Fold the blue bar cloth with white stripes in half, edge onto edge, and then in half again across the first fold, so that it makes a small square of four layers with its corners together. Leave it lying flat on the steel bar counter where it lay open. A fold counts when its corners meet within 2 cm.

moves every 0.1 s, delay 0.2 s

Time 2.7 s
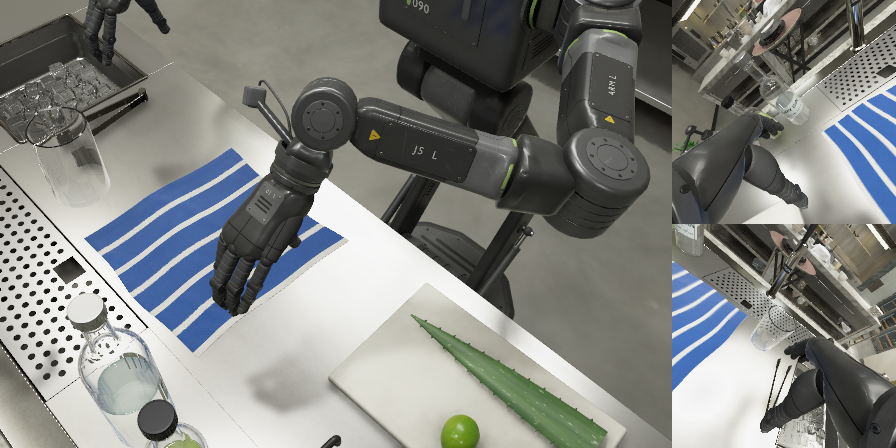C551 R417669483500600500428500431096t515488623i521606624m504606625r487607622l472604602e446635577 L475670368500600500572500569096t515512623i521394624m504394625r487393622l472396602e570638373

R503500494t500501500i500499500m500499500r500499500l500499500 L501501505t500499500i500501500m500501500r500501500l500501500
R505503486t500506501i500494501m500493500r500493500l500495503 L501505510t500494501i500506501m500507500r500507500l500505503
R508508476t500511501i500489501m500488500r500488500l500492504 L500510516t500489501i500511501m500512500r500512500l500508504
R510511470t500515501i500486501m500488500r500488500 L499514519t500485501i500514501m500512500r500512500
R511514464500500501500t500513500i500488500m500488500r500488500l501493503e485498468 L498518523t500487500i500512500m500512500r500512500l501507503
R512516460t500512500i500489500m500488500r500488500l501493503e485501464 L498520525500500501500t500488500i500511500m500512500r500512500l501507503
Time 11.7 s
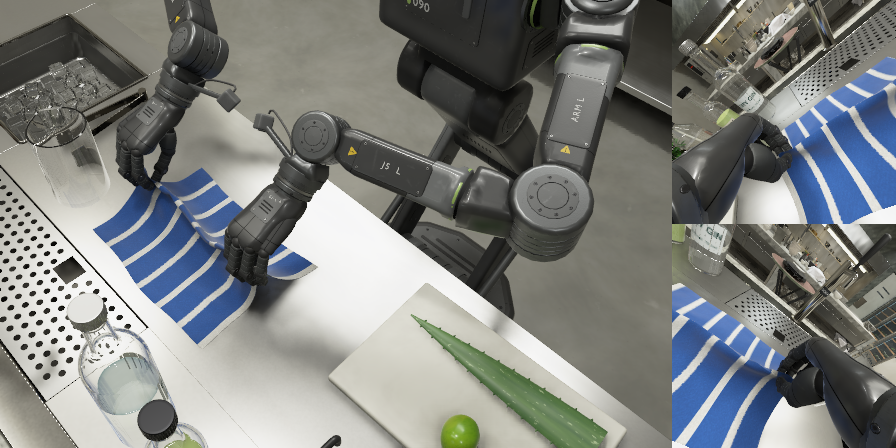C551 R425699433486598487428481433000t516544621i521557624m504559624r487556622l473558609e434649534 L467699391486598487572519567000t516456622i521442624m504442624r488444622l473442609e564657378

R480469479491500510500 L479470479491500509500i499506498r500502500
R482474481492499509500 L481474481492500508500l500501500
R485481485494499507500 L485481485494500507500m500502500
R489485489495500505500 L490487490495500505500
R495491493 L494492494497500503500
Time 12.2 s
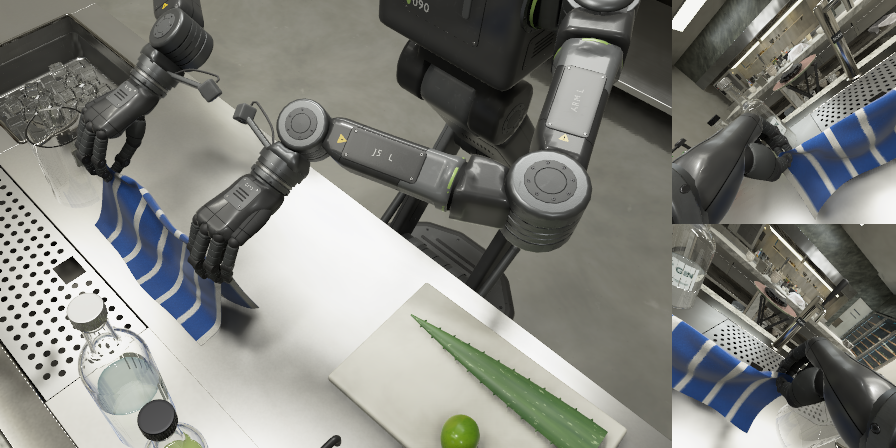C551 R414684423472592474433461436000t516544621i521557624m504559624r487556622l473558609e434646531 L457685380472592474567538563000t516456622i521442625m504442624r488446622l472444609e561651378

R498495497 L498496497t501493497m500502499
Li500507498l500501500
hold
hold
hold
